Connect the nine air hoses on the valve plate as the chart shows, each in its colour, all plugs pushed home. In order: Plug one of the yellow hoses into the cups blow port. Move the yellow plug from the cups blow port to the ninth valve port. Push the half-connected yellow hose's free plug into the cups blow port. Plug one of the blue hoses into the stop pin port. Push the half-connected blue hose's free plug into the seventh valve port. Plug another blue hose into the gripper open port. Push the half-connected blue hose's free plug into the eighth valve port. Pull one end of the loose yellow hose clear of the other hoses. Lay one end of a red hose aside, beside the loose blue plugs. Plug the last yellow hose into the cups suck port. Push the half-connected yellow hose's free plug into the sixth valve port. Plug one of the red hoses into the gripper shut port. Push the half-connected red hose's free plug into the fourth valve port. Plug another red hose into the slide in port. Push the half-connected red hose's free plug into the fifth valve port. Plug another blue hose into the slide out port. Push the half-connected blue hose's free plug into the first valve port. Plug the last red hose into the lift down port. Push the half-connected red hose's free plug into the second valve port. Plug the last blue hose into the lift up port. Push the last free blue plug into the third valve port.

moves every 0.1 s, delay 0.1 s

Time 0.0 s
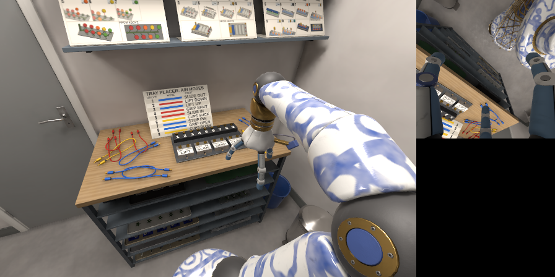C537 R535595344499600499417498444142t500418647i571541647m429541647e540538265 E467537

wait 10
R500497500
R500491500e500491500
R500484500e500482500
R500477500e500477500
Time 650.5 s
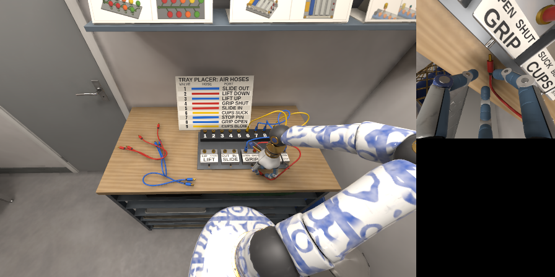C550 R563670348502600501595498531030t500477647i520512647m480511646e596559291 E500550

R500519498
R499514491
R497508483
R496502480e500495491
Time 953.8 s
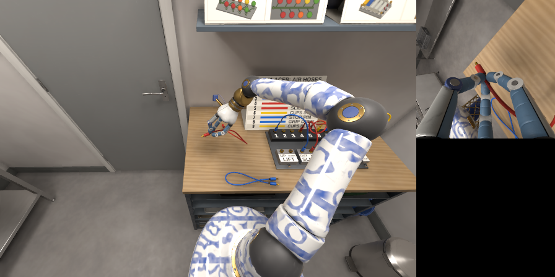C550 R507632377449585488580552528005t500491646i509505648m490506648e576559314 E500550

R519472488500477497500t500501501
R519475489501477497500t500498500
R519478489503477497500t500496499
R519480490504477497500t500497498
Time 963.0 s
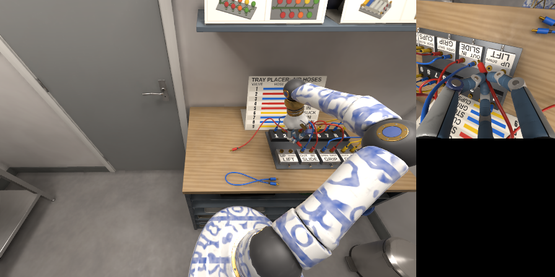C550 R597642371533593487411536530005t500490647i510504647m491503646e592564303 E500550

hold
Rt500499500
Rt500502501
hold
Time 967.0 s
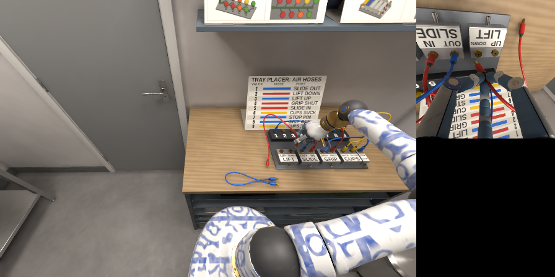C550 R604648374472591530415462537005t500488646i510504647m491503646e615584276 E500550

Rt500502501
Rt500505501
Rt500505501
Rt500505501
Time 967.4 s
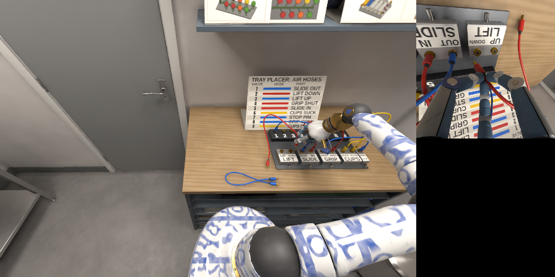C550 R604648374470590531416459536005t500489647i510504647m491503646e616585275 E500550

Rt500505500
hold
R500500500500500500500t500503498
R501500499t500500497
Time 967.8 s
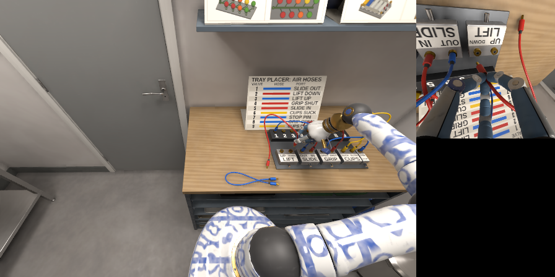C550 R604648374470590531416459537003t500492648i510505647m491504646e616585275 E500550

Rt500496498
R501500499500499500500
Rt500496499
R500500500500500500500t500498500
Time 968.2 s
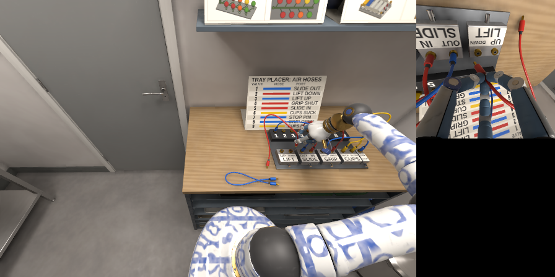C550 R604648374470590531416460536005t500489646i510504647m491503646e616585275 E500550

Rt500500501
Rt500504501
Rt500505501
Rt500505501
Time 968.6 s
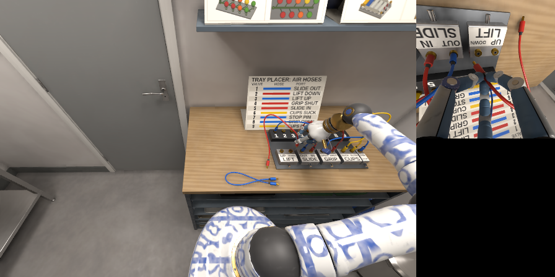C550 R604648374470590531416460536005t500488647i510504647m491503646e616584275 E500550

Rt500506500
hold
Rt500504498
Rt500501497
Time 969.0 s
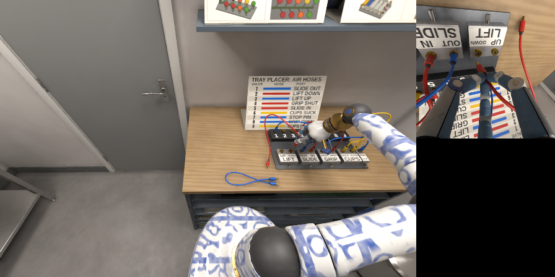C550 R604648374470590531416460536003t500492648i510505647m491504646e616584275 E500550

R499499500500500501500t500496499
Rt500496498
Rt500497498
Rt500499498
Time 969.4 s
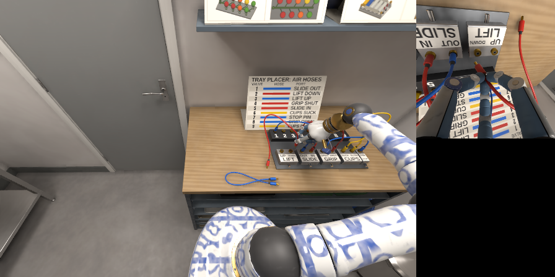C550 R604648374470590531416460536005t500488646i510504647m491503646e616584275 E500550

Rt500502499
Rt500505501
Rt500505501
Rt500505501
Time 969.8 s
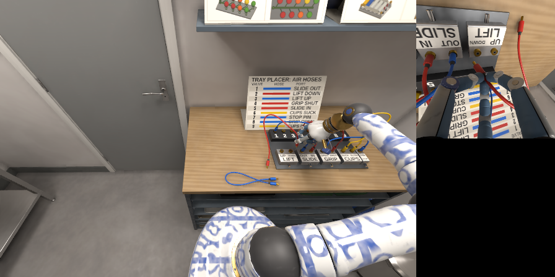C550 R604648374470590531416460536004t500490646i510504647m491503646e616585275 E500550

Rt500505500
Rt500504501
Rt500502500
Rt500499499
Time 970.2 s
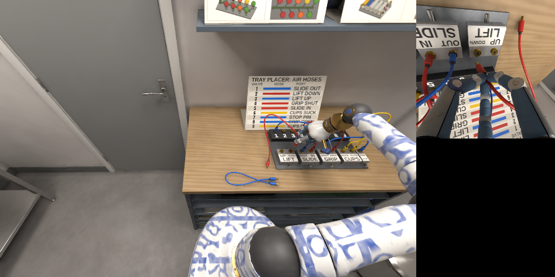C550 R604648374470590531416460536003t500493648i510506647m491504647e616585275 E500550

R499501500t500496499
Rt500496499
R500501500t500496498
hold
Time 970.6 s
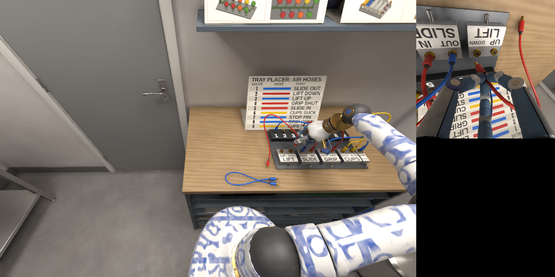C550 R604648374470590531416460536004t500490646i510504647m491503646e616585275 E500550

Rt500498499
Rt500501501
hold
Rt500503501
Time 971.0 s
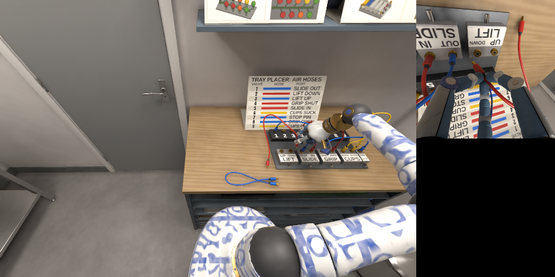C550 R604648374470590531416460536005t500488646i510504647m491503646e616585275 E500550

R499502500499500501500t500504501
R496506501496499503500t500505501
R493510503494497505500t500505501
R493511503494496506500t500504500
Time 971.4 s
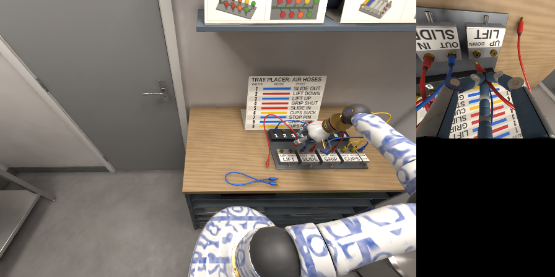C550 R603650374467590527417459537004t500491648i510504647m491503646e616587279 E500550

R495509502495497505500t500502498
R497505500t500497499
Rt500496499
R500500500499500500500t500496499
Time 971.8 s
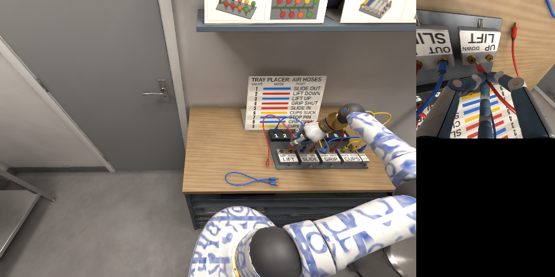C550 R601653374461590521418456536004t500490647i510505647m491504646e616589282 E500550

Rt500496498
Rt500499498
Rt500502499
Rt500503501
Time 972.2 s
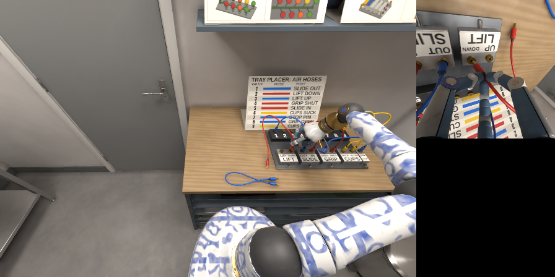C550 R601653375461590520418457536006t500487645i510504647m491503646e616589283 E500550

Rt500505501
Rt500505501
Rt500505501
Rt500505500
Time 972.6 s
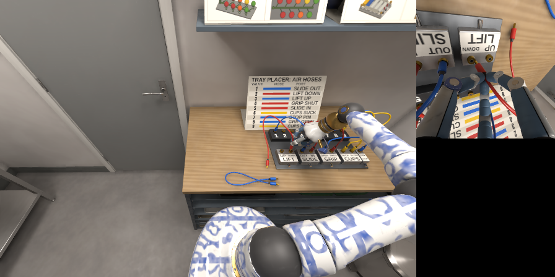C550 R601653375462590520418457536004t500490647i510504647m491503646e616589283 E500550

hold
Rt500502498
Rt500496499
hold
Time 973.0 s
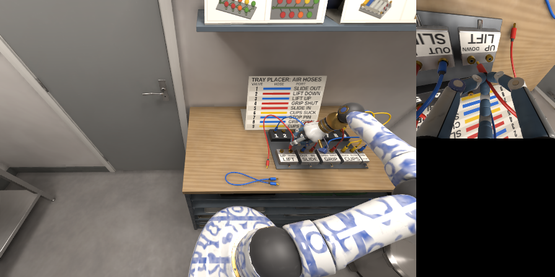C550 R601653375462590520418457536004t500492648i510505647m491504646e616589283 E500550

Rt500496498
hold
Rt500500498
Rt500502500
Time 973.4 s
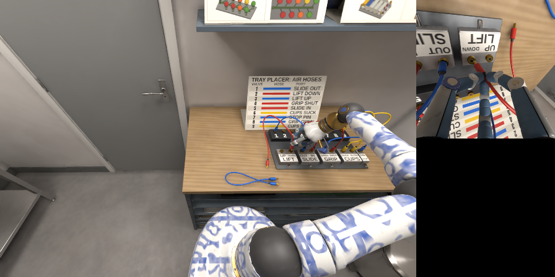C550 R601653375462590520418457536006t500487646i510504647m491503646e616589283 E500550

Rt500504501
Rt500505501
Rt500505501
Rt500505500
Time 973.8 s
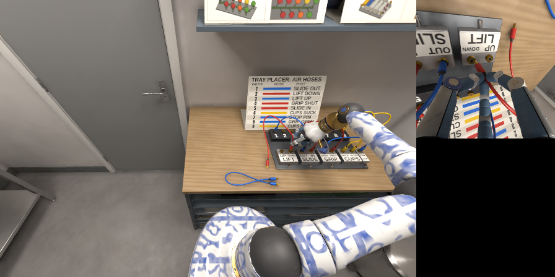C550 R601653375462590520418457536004t500490647i510504647m491503646e616589283 E500550

hold
hold
Rt500501497
Rt500496499
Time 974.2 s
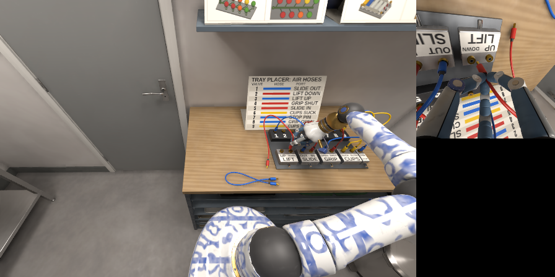C550 R601653375462590520418457536003t500492648i510505647m491504646e616589283 E500550

R501500500t500496498
R503501500t500496498
R505502499t500498499
R505502499t500500501
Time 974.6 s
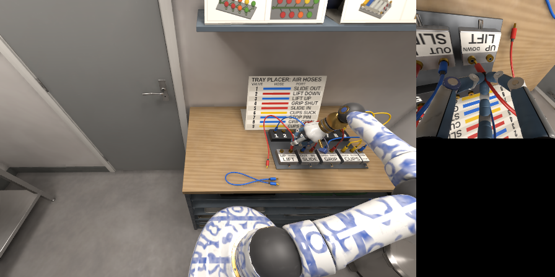C550 R602653375462590520418457536006t500488645i510504647m491503646e616589283 E500550

R499500500t500502501
R497499501t500503501
Rt500505501
hold
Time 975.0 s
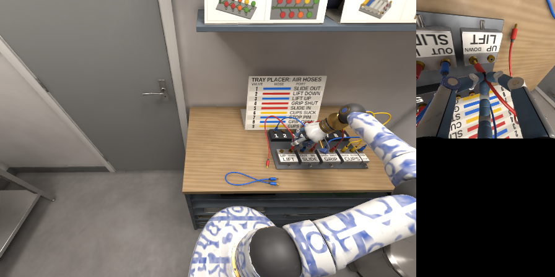C550 R602653375462590520418457536005t500488647i510504647m491503646e616589283 E500550

Rt500505500
Rt500505499
Rt500504498
Rt500502497
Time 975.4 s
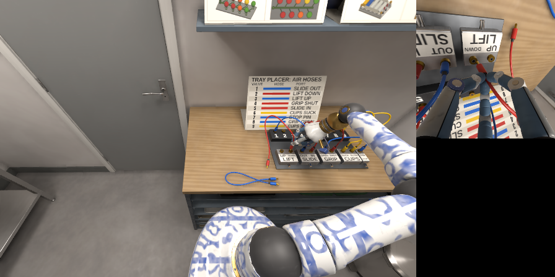C550 R602653375462590520418457536004t500491648i510505647m491504646e616589283 E500550

Rt500495499
Rt500495499
Rt500495499
Rt500493500
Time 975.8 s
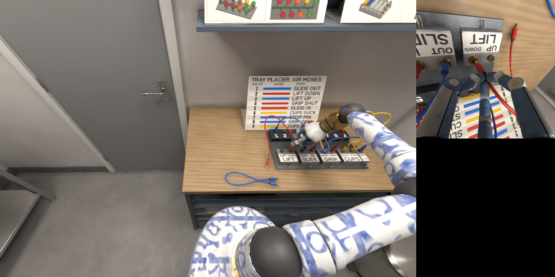C550 R602653375462590520418457536006t500487647i510504647m491503646e616589283 E500550

Rt500492502
Rt500495503
Rt500500502
Rt500503500
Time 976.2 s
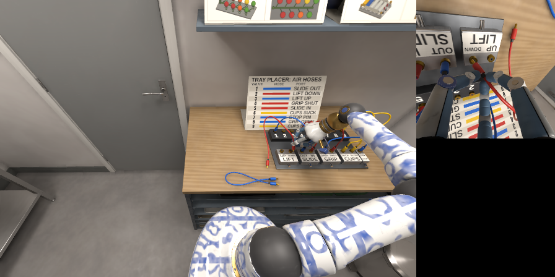C550 R602653375462590520418457536011t500480648i510504646m491503646e616589283 E500550

Rt500505499
Rt500507499
Rt500508498
Rt500507498
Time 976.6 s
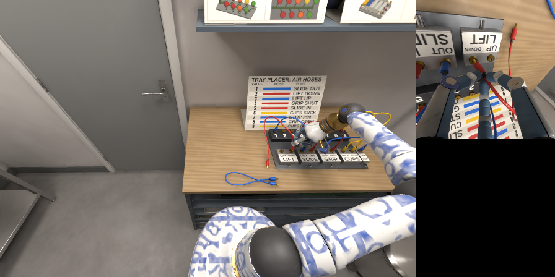C550 R602653375462590520418457536007t500485648i510504647m491503646e616589283 E500550

Rt500503499
Rt500499500
Rt500495501
R500498500t500492501
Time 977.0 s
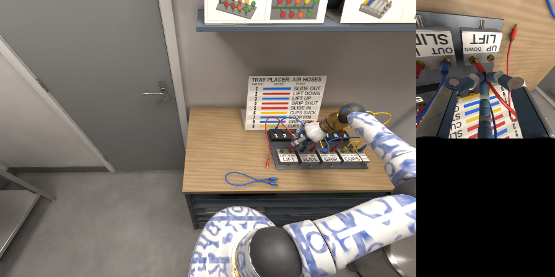C550 R602653375462590520418457536005t500488647i510504647m491503646e616589283 E500550

R500497500t500492501
Rt500492501
Rt500497501
Rt500502500
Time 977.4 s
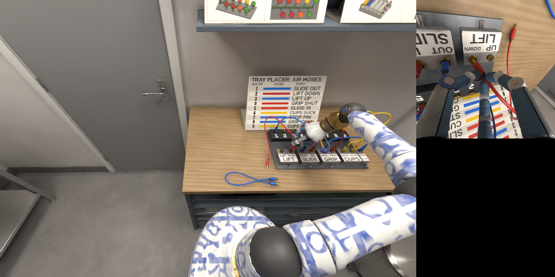C550 R602652375462590520418457536012t500478649i510504646m491503646e616589283 E500550

Rt500505499i497500500m502501500
Rt500505499
Rt500507499i497500500
Rt500508499
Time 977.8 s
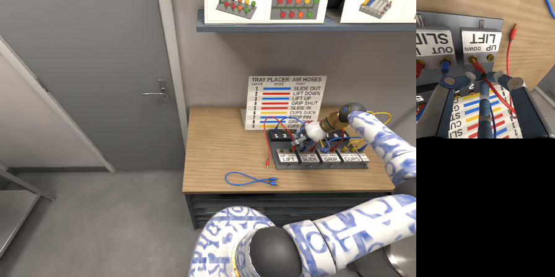C550 R602652375462590520418457536010t500482648i510504647m490503647e616589283 E500550

Rt500508499
hold
Rt500499500
Rt500494500
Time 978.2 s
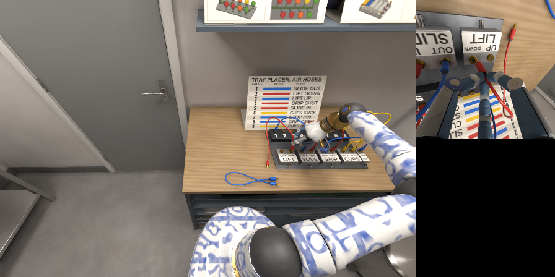C550 R602652375462590520418457536006t500490648i510505648m490504647e616589283 E500550

hold
Rt500494500
Rt500493500
Rt500495501m504500499
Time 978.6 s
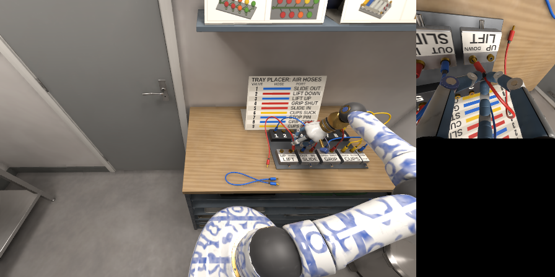C550 R602652375462590520418457536010t500483648i509505648m489504647e616589283 E500550

Rt500498501
Rt500503501
Rt500506501
Rt500506501
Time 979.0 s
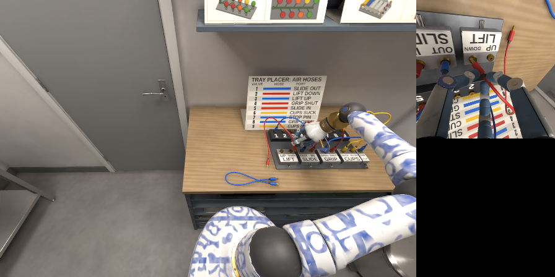C550 R602652375462590520418457536012t500480649i509505648m489504648e616589283 E500550

R500501500t500507500
Rt500508498
Rt500506496
Rt500498499
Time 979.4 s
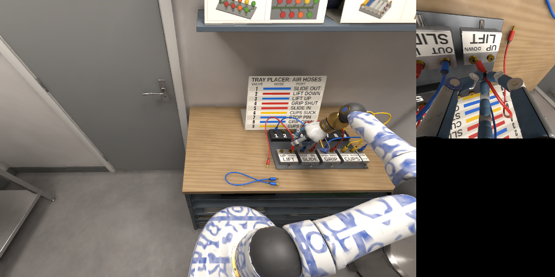C550 R602653374462590520418457536007t500488649i510505648m490504648e616589283 E500550

Rt500495499
Rt500495499
Rt500494500
Rt500493501
